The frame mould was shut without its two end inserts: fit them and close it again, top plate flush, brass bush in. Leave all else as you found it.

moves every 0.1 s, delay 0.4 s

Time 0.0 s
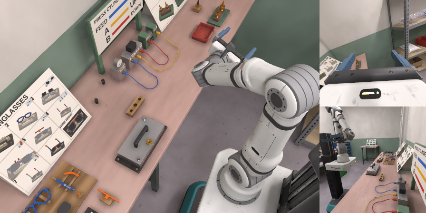C556 R572693456564507577574522437110e571629348

hold
B500500502
B500500508
B500500518
B500500530
R499500500 B500500542
B500500553
R499500500 B500500564
B500500574
B500500583
R499500499 B501500591
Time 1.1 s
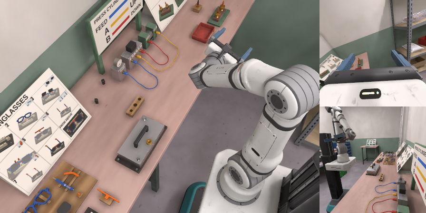C556 R567693455560507580577522440110e570629348

B500500598
B500500606
R500500500500499500500 B501501612
B501501617
B499498620
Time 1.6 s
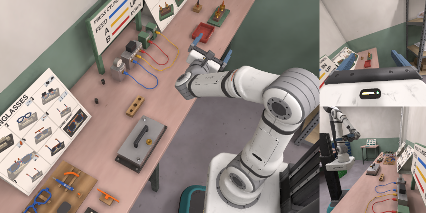C556 R546693449544507590587522456110e569629345

B501501622
B503503619
B498496609
B499498607
B503504598
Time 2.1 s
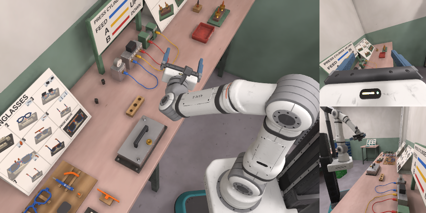C556 R517693435516507598596522483110e570629341

B500498590
B499496587
B500501580
R499498490 B498499576
B497498569
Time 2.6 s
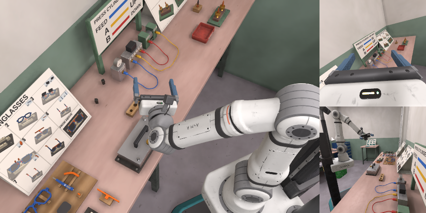C556 R487693400480506598596521519110e571630334

B500502558
B501502553
R499500499500501500500 B500499542
B500500533
B500501524
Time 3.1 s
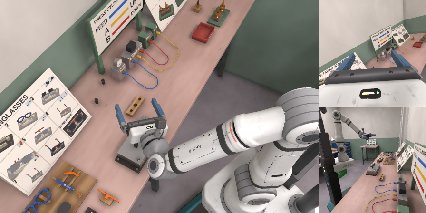C556 R477693382459507591590522539110e573629331

B498500516
R500500503 B492500510
R501500502 B483500506
B473500504
B464501503
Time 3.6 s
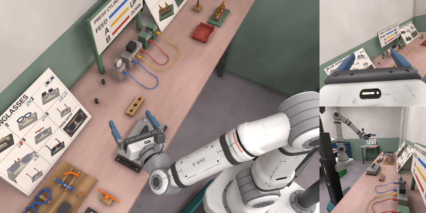C556 R474693370452507587586522546110e573629330

B457501503
B453500503
B450500502
B450500502
B453500502
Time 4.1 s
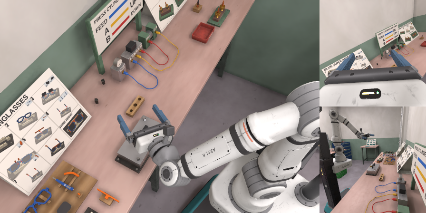C556 R481693378451507587586522547110e581629338

B457500502
B463500502
B472500502
B482500502
hold
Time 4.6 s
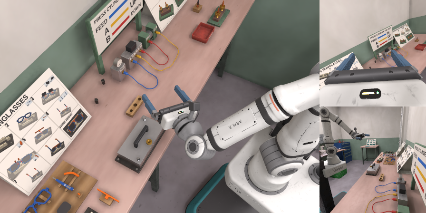C556 R499693397451507587586522547110e599629357

hold
hold
hold
hold
hold
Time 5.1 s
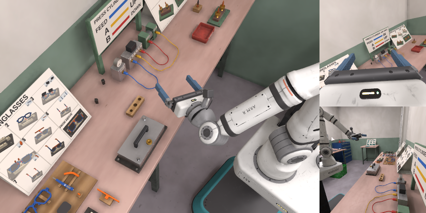C556 R508693406451507587585522547110e607629366

R498506499 B500500500
R495513498499499499500
R489526496496496497500
R485538494494492494500
R481548492493487490500
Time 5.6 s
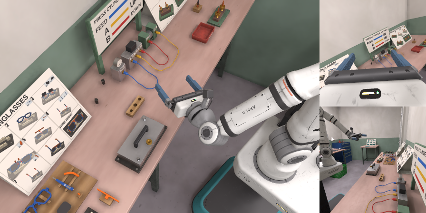C556 R508693406451507587586522547110e607629366

R478553490491483487500
R478556489489482484500
R479557489489483482500
R480557489490483481500
R480557489490483481500
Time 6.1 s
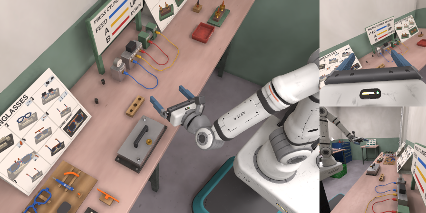C556 R501709403442518580581518555110e598630365

R481556489490484481500
R482554489491486482500
R484551490493488484500
R488544492494490486500
R493530495495493490500
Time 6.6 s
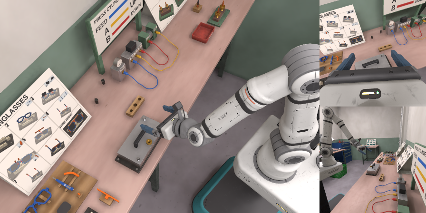C556 R490740397433551553565506576110e582633366

R497517497497496495500
R499508499
R499504500
hold
hold
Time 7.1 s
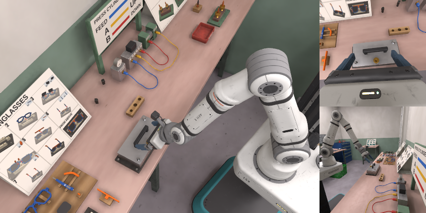C556 R483765393441574533549500587110e564640370

hold
hold
R498501504500500499500
R495503509
R491509514
R488514515
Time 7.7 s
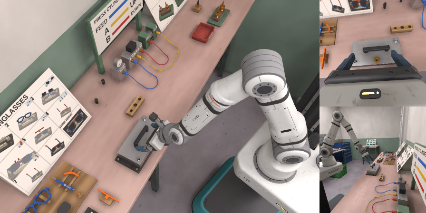C556 R483768393442575531548500588110e562642371

R487520512
R488522508
R491518505
R494513503
R497506502
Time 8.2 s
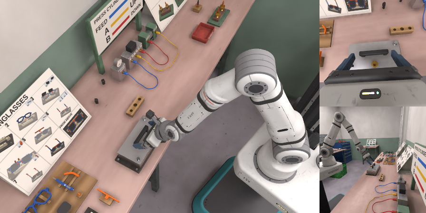C556 R479771398443576531548500588110e557645373

hold
hold
R500500500500499500477
hold
R500500500500500500500
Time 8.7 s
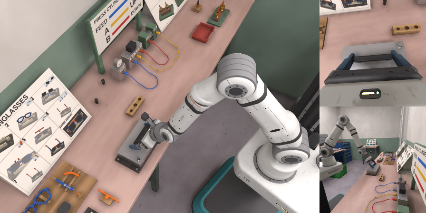C556 R475780401443576531548500588110e548651376

hold
hold
hold
hold
hold
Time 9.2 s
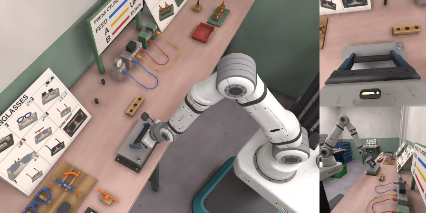C556 R475780401443576531547500588100e548651376

R500495500
R500490500
R500482500
R500475499
R501471499
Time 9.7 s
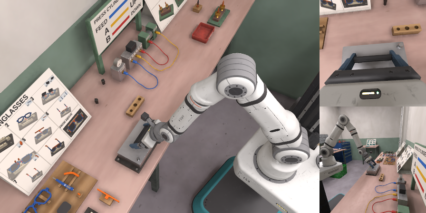C556 R475780401443576531547500588100e548651376

R499472499
R489476500
R475482499
R461489498500500500500
R453495498
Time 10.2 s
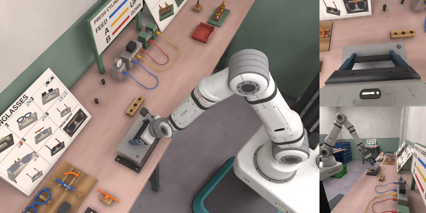C556 R474769400443576531547500588100e557645375

R450498498
R450501497
R452507497500500500500
R456514497
R465525498
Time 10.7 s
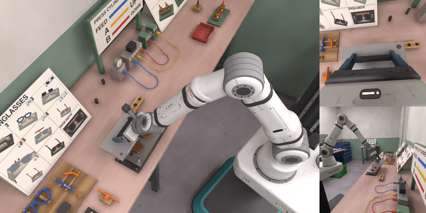C556 R456765400443576531548500588100e552648374

R475532498
R487532499
R495526499
R501517500
R502510500
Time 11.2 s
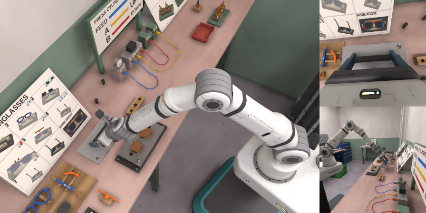C556 R432777399443576531548500588100e532666374

R502506500
R502504499
R502502499
hold
hold
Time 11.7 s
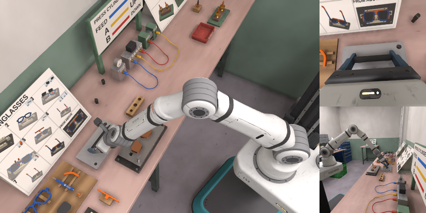C556 R430787399443576531548500588100e527673374

R501497500500500500500
hold
hold
hold
R501497500
hold
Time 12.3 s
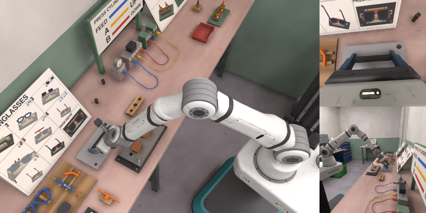C556 R430787399443576531548500588100e527673374

hold
hold
R501499500500500500510
hold
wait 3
R500501500
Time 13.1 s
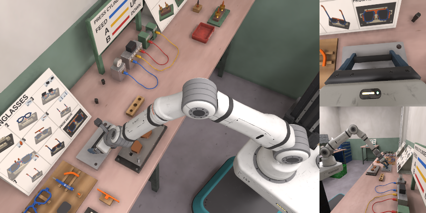C556 R430787399443576531548500588100e527673374

hold
hold
R500498500
R500493500
R500482500
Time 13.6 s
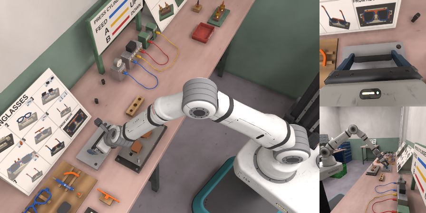C556 R430787399443576531548500588110e527673374

R500472502500499501500
R498462509501494502500
R496458519502490504460
R495466534501487504460
R494480546501485503460
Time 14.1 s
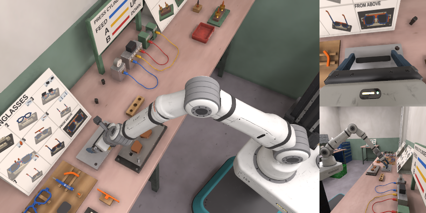C556 R430782399443576531547500588110e528671374

R492491553501485502460
R493497553500487502460
R493498553500488503460
R493500554500489503460
R492505553500488502464
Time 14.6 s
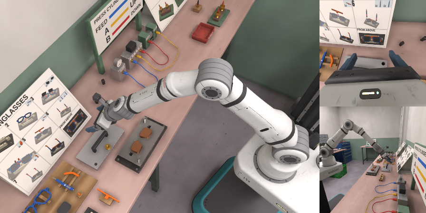C556 R428766415433572519528500596093e536663384

R494513549500486501500
R496525537500487499500
R498533524500489498500
R499527511500493499500
R500517503500497499500
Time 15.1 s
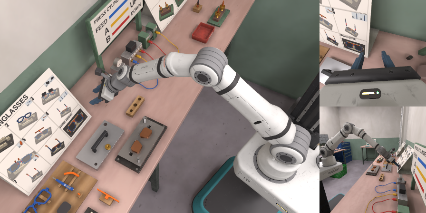C556 R424767444428569503504500600048e535673403

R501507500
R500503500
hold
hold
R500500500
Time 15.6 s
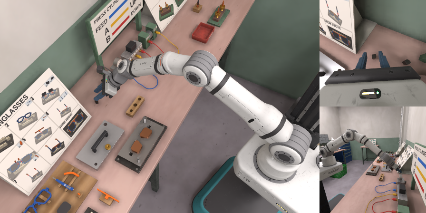C556 R424780452430571493490501600035e532688415

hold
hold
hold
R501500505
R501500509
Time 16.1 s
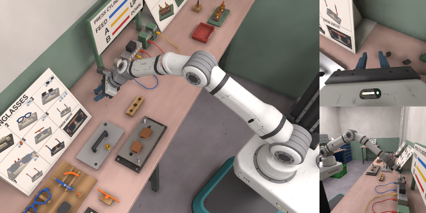C556 R424780453430571493490501600035e532689415

R501500511
R501500509
R500499506
R500499504
hold
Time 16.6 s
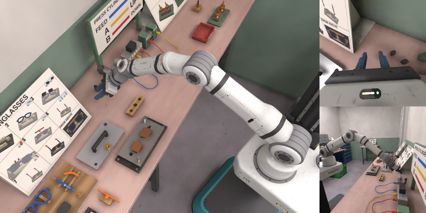C556 R424780455430571493490501600035e532689416

hold
hold
R500499505500502501500
R499497510500505502500
R499497515500511503500
R499497518501517504500
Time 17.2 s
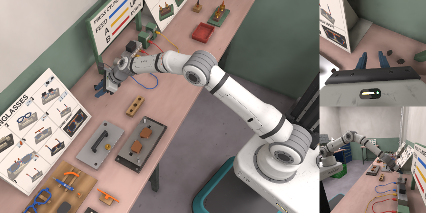C556 R424780458430571493490501600035e532691417

R499497519501523504500
R500496519501526504500
R501497517501527503500
R502499516501528502500
R502499515501528501500
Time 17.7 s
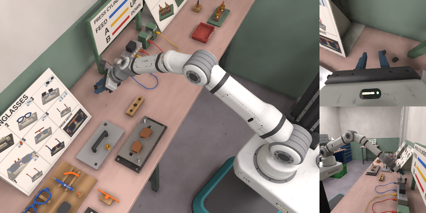C556 R424779464427568504506500600035e532690417

R502499514501528501500
R503499513501528500500
R503501512500528499500
R503501510499528499500
R504502508498527498500
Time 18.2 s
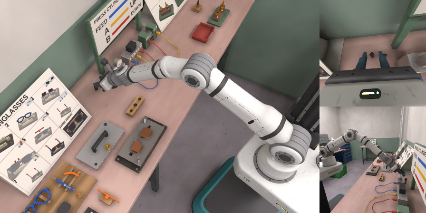C556 R424778474437564544557500582035e528689410

R504503505496524498500
R503504503495520498500
R502503501496514498500
R501503500497508499500
hold
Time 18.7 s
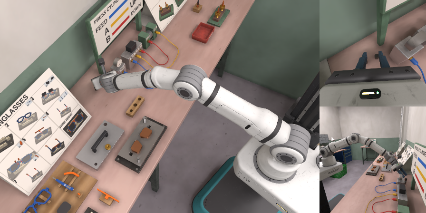C556 R426778479463565566588500548035e523697406

R501501501500501500500
hold
hold
hold
R499502503500498500500
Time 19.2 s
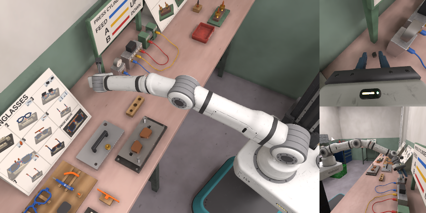C556 R427780480480570568596500527035e519708405

R499506506499496499500
R500512509499495499500
R499515510500495500500
R499515507
R500512503
R501507500
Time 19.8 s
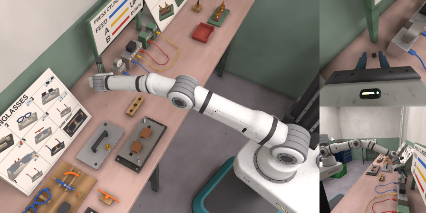C556 R427781482479571568596500530035e519709406

hold
hold
R500500500500500500472
hold
hold
